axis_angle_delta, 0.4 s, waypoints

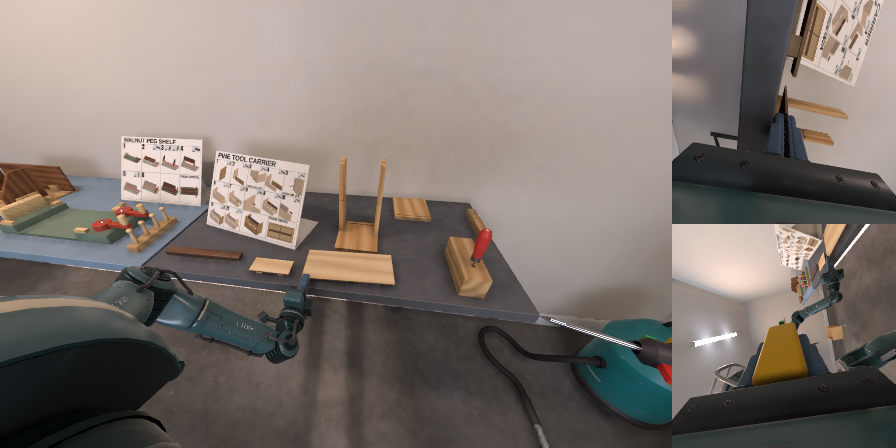R 377 -265 301, 1 100 0, 0 0 -100, 42. L 519 339 15, 96 29 0, 0 0 100, 4. Base. Head 26 34. Camera 109 38 559, 74 36 -56, 44 -90 0

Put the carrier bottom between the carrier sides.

right position: -0.1 0.0 0.0; rotation: 0.43 -0.21 -0.88 0.6; gripper: 3.2
left position: -0.2 -0.1 0.0; rotation: 0.28 -0.59 -0.76 0.3; gripper: 0.0
base: 0.0 0.0 0.0
